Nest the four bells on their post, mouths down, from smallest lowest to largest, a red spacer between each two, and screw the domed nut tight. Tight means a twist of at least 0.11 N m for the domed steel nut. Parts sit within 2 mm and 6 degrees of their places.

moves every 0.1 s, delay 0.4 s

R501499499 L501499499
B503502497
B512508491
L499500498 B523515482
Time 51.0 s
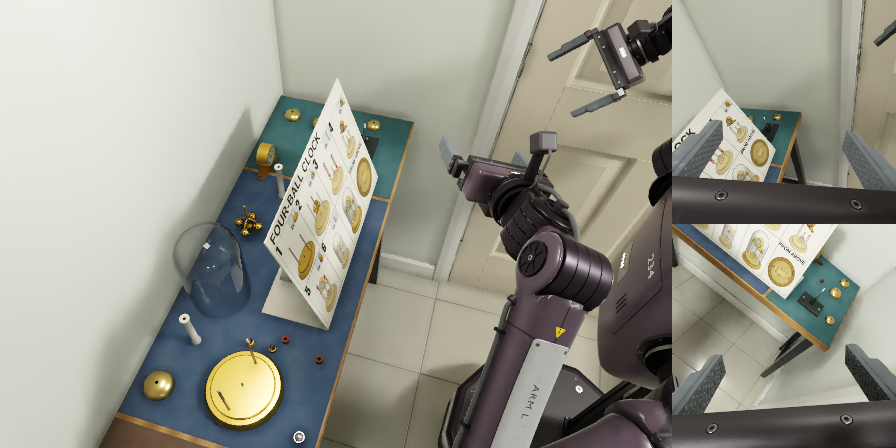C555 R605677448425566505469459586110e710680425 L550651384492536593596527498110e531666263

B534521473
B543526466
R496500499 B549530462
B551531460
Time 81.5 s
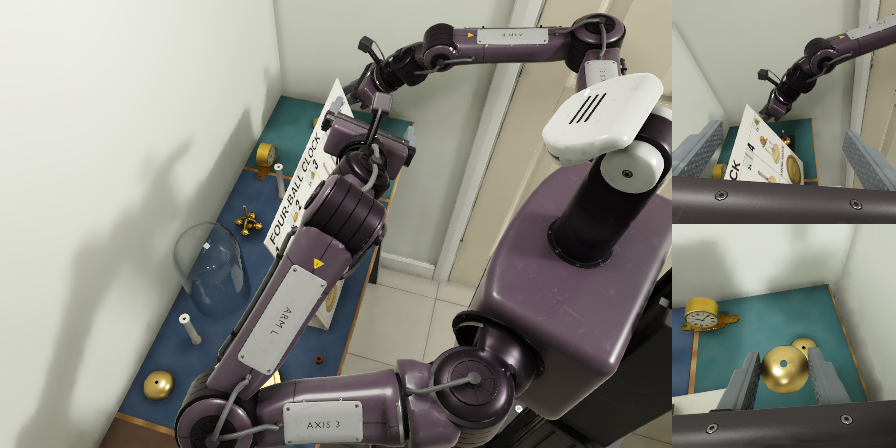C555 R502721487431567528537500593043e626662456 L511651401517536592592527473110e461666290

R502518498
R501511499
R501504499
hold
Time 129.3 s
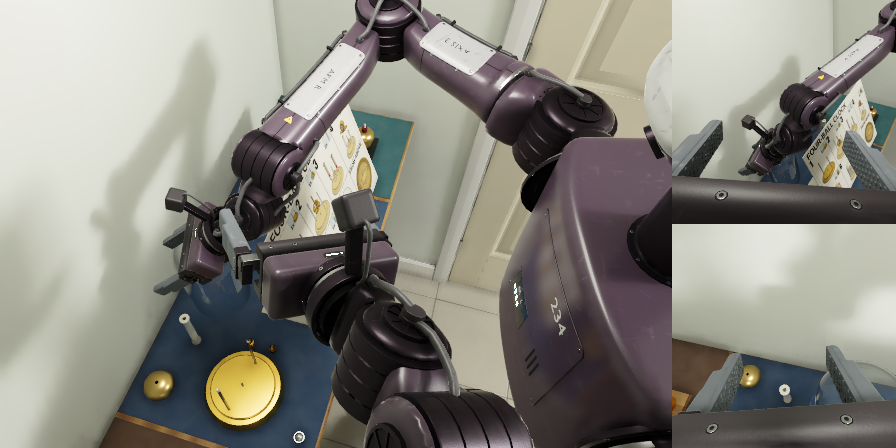C555 R425691349428569499499500600075e511622412 L483609324461536585591527531110e507624205

R487547482500500494500
R487547484500499496500
R487545486500499498500e492523462
R487540487
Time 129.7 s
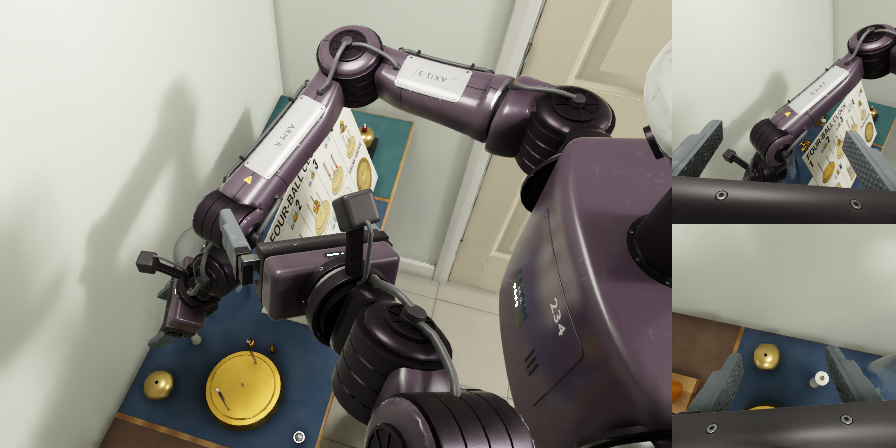C555 R419714336440580499499501600075e501631396 L483609324461536585591527531110e507624205

R490529491
R494520497
R497509500
hold
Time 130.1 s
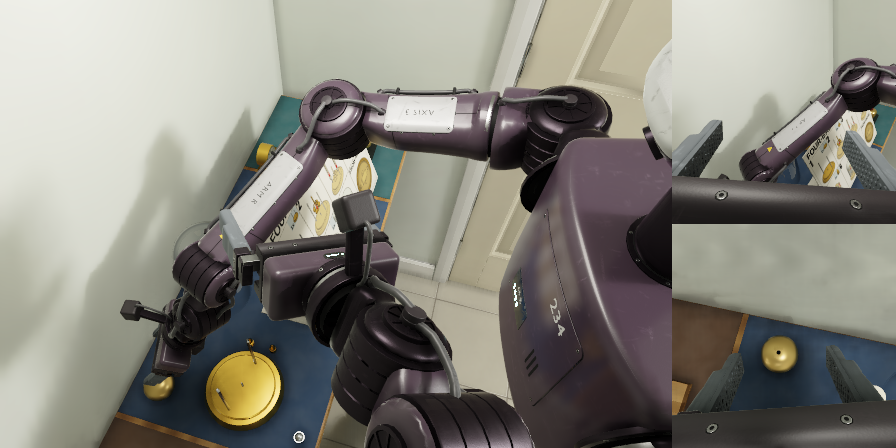C555 R413732330445583499499500600075e497641380 L483609324461536585591527531110e507624205

hold
R501499502
hold
hold
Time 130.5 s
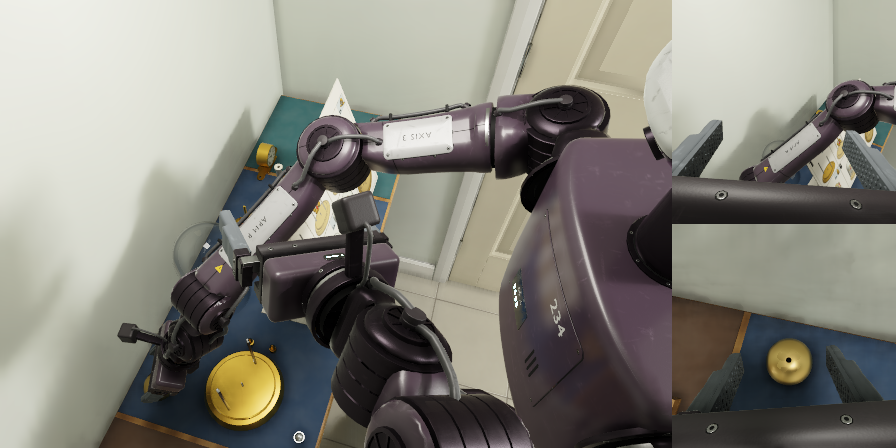C555 R411740327444583499499501600075e497645376 L483609324461536585591527531110e507624205

R501499502
R502499503
hold
R501499501
hold
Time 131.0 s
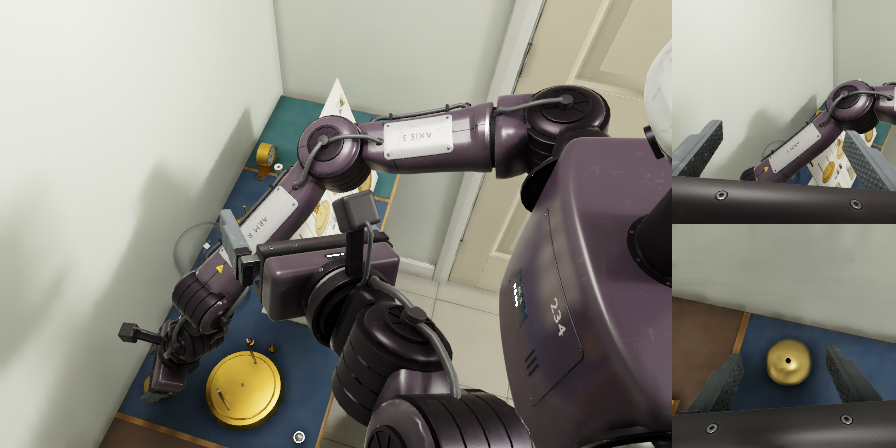C555 R411740328444583499499501600075e497645376 L483609324461536585591527531110e507624205

hold
R500508501
R499517502
R499523501
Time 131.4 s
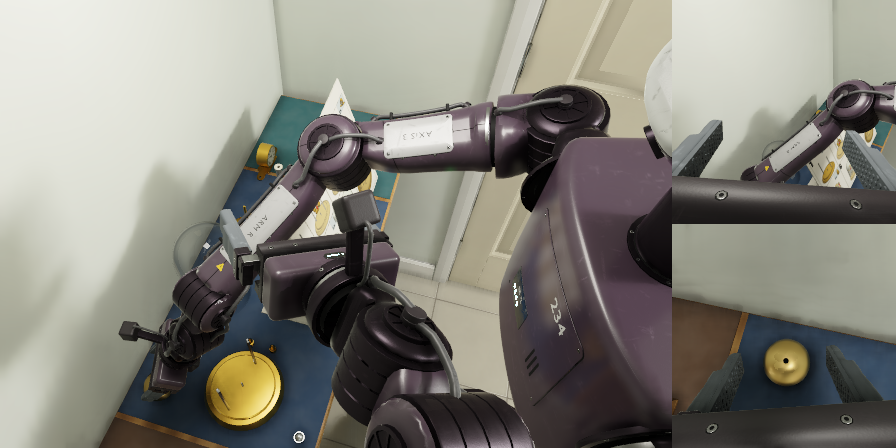C555 R411740328444583499499501600075e497645376 L483609324461536585591527531110e507624205

R499524500
R499520499500500500500
R500515500
R501507501
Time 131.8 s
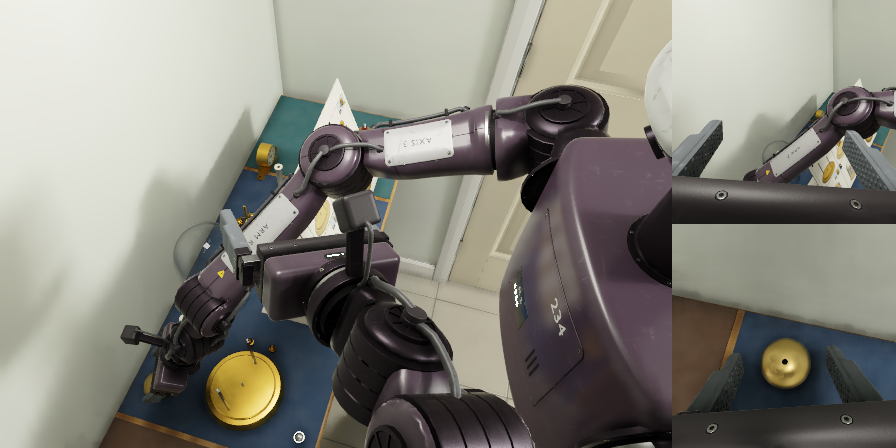C555 R410747329444583499499500600075e498649372 L483609324461536585591527531110e507624205

hold
R501498501
hold
R502499501500500500474
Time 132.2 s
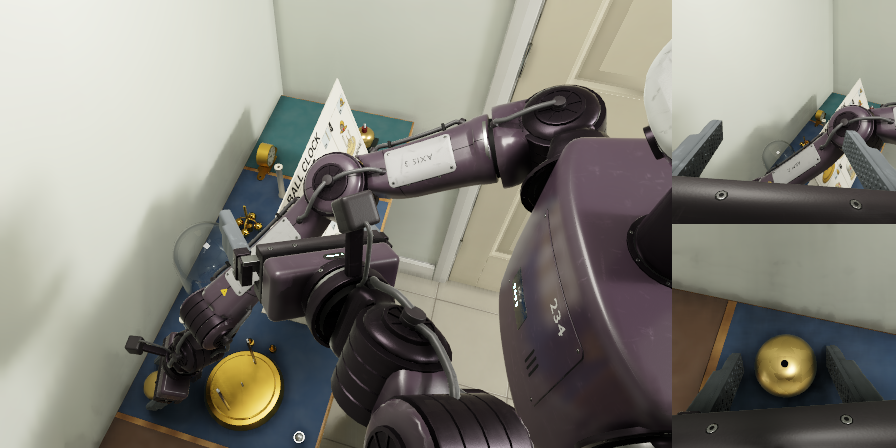C555 R409754328444583499499500600075e500654367 L483609324461536585591527531110e507624205

hold
hold
hold
hold
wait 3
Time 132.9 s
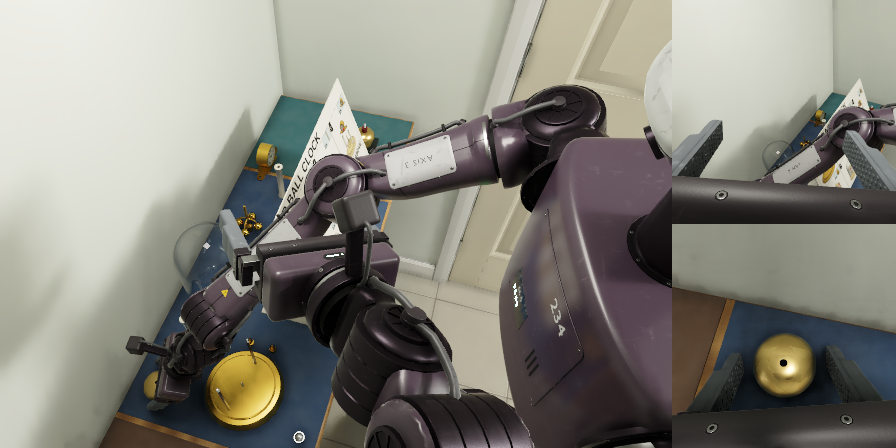C555 R409754328444583499499500600075e500654367 L483609324461536585591527531110e507624205

R501498500
R502492500
R504485500
R505480501
R505478502
